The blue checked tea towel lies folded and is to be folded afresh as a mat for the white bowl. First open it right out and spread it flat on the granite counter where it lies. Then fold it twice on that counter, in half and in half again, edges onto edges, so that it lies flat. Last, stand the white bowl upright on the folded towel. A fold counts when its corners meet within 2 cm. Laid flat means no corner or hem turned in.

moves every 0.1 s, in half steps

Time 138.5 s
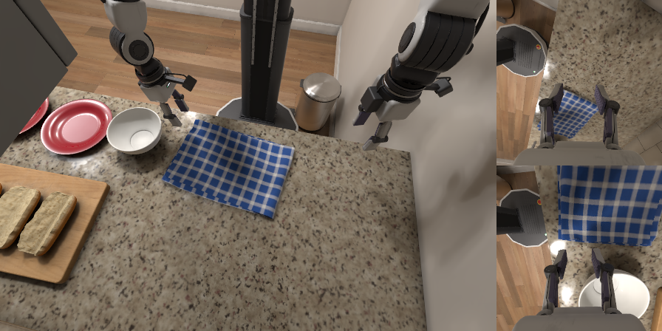C563 R454640360522597495473501404043e450515398 L565611328500600500514500401055e577500383

R543546489503516497500
R535546491502512498500
R529544494502508498500
R518538498
R507530503
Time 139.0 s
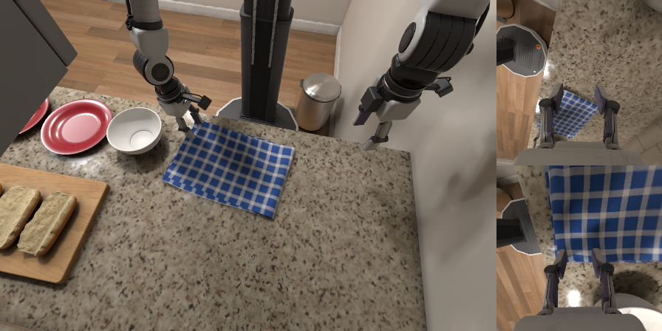C563 R462650358523597495466503406043e457525394 L566611328500600500514500401055e577500383

R499522506
R499518506
R499514506
R499510506498500500505
R499506506
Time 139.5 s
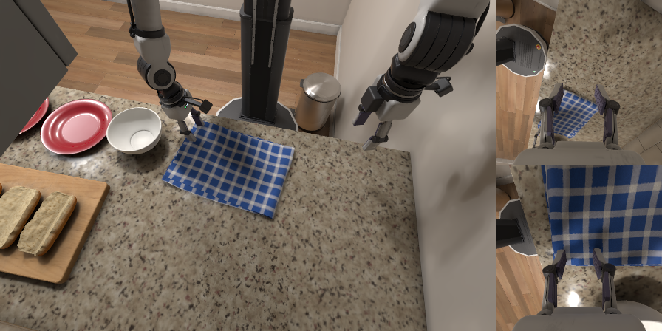C563 R462654359523597495466503406048e456528392 L565611328500600500514500401055e577500383

R502504508500500500505
R502502508
R502502508500500498504
hold
R499502506
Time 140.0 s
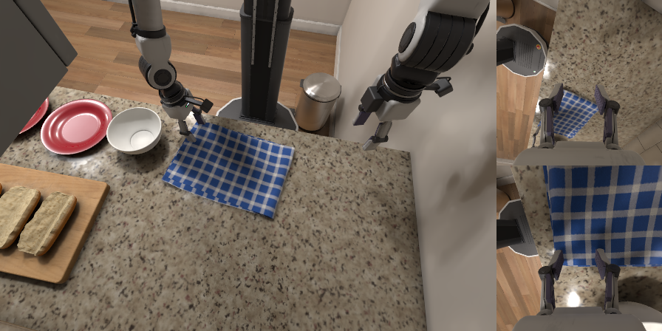C563 R462654359523597494466502406056e457528392 L565611328500600500514500401055e577500383

hold
R499498506502500500500
R499488506
R497476507
R488452509498496500500
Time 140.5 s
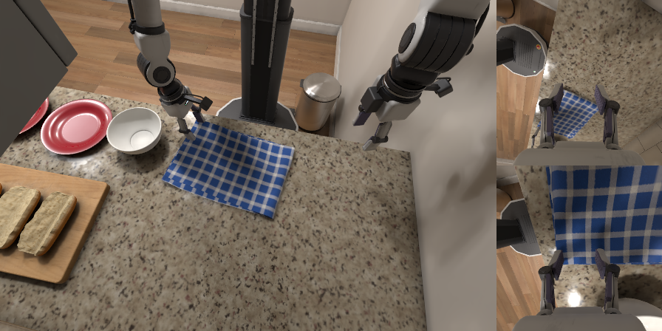C563 R462651360523597495466503406056e457527393 L565611328500600500514500401055e577500383

R478434511494494501500
R480446512
hold
R499496504500498500500
hold
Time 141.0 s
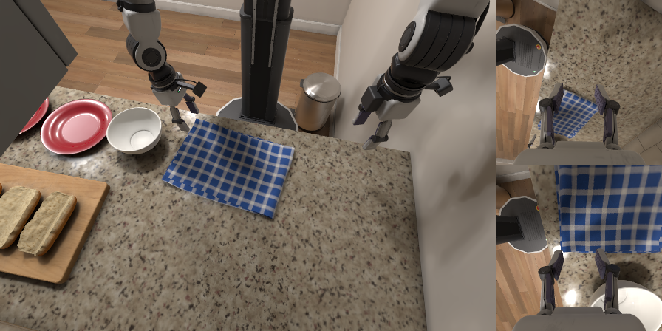C563 R459643361523597493469500405056e456519396 L565611328500600500514500401055e577500383

hold
R474468512494488501497
R451438521488474503495
R436428524484466503500
R436446524487464505500
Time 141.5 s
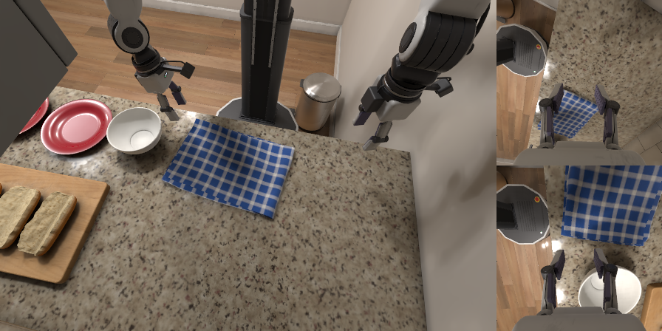C563 R450634364523597489485493401051e449510401 L565611328500600500514500401055e577500383

R436466518487464507500
R440476515487464507496
R441482513488464509500
R444486514488466509500
R441490513488466511500
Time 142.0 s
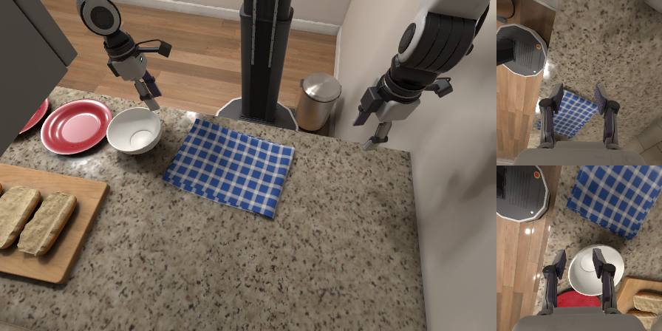C563 R436629366521597486514482403047e433505407 L565611328500600500514500401055e577500383

R439492513488464509500
R437496511488464511500
R433500510488464511496
R430506507486466511500
R427512503486466511495
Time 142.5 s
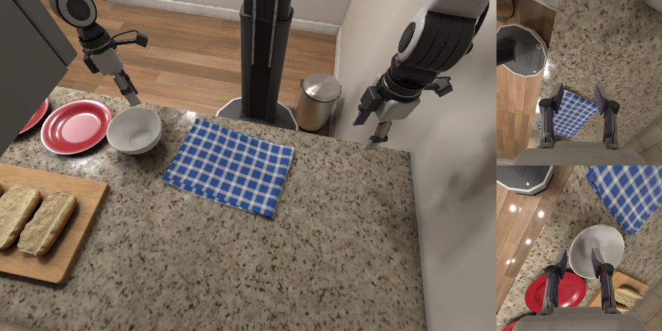C563 R421629368519596481543474413042e414505414 L565611328500600500514500401055e577500383

R423518502486466513500
R427520501488468513500
R449514501491478508500
R476506501497490505500
R496500501
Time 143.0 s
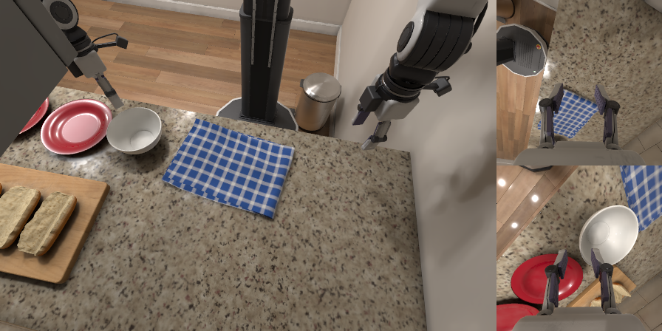C563 R409632368518596478559472424042e400510419 L565611328500600500514500401055e577500383

hold
hold
hold
hold
R498498502
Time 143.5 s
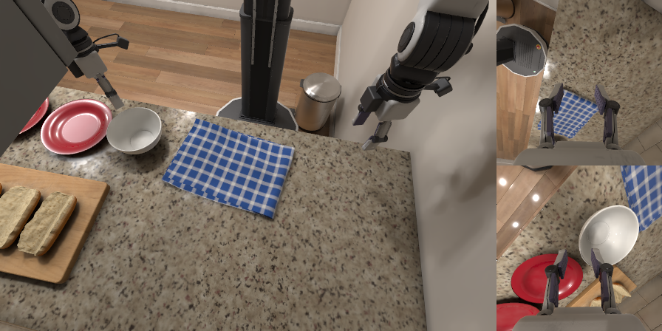C563 R409632368517596478559472424042e401510418 L565611328500600500514500401055e577500383

hold
hold
R500498502
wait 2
R503522497
R509544492
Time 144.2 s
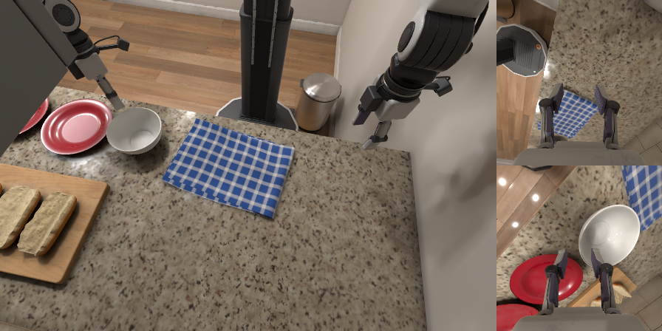C563 R409634367517596478559472424042e401511417 L565611329500600500514500401055e577500383

R510556490
R510550490
R509542492
R507534496
R503522497
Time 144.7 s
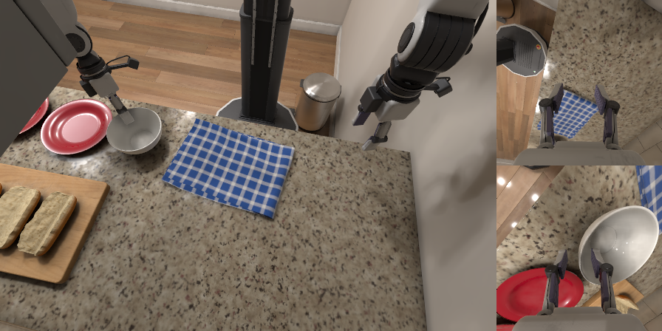C563 R411646365517596478559473424042e405520409 L565611328500600500514500401055e577500383

R504516499
hold
hold
hold
R500500502500500500460
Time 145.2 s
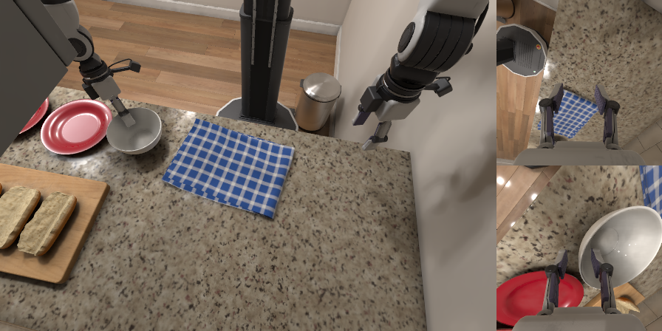C563 R411647364517596478559473424042e405522407 L565611328500600500514500401055e577500383

R500500502500500500460
R500500502500500500460
hold
hold
hold
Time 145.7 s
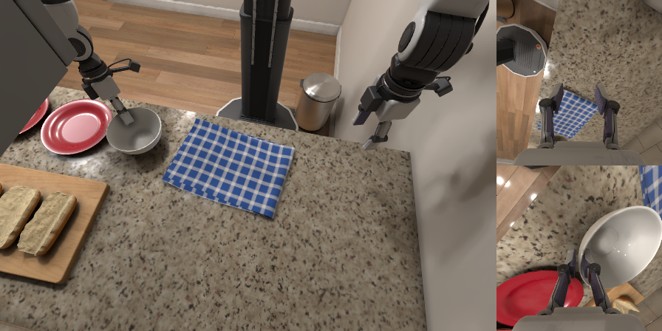C563 R411647364517596478559472425012e405522408 L565611328500600500514500401055e577500383

R503500503
hold
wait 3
R503502503
R503504505
hold
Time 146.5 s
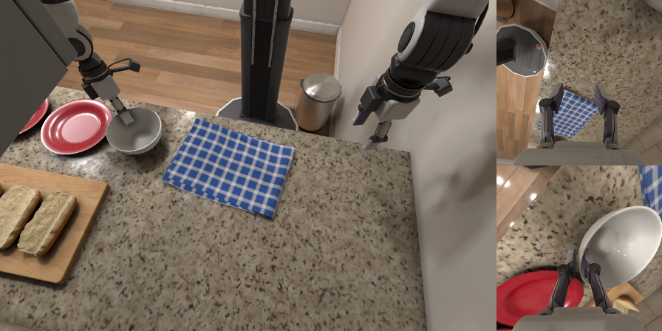C563 R411647364517596478559472425012e405522408 L565611328500600500514500401055e577500383

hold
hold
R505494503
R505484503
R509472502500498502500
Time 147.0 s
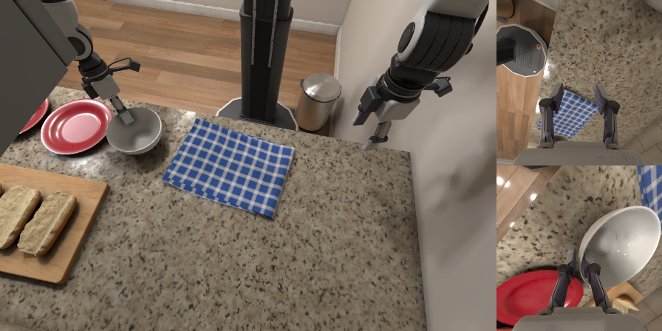C563 R411646364517596478559472424012e405521408 L565611328500600500514500401055e577500383

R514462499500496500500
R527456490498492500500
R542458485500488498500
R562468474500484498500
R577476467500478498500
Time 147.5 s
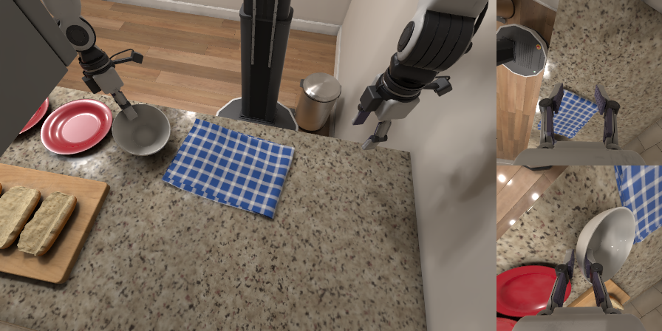C563 R419638362518596480565473429018e414514407 L565611328500600500514500401055e577500383

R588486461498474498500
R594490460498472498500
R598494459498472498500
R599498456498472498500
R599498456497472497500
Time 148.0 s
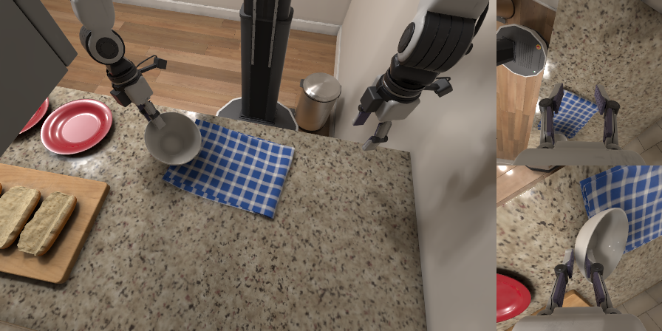C563 R441636352521597484579474444019e438515399 L565611328500600500514500401055e577500383

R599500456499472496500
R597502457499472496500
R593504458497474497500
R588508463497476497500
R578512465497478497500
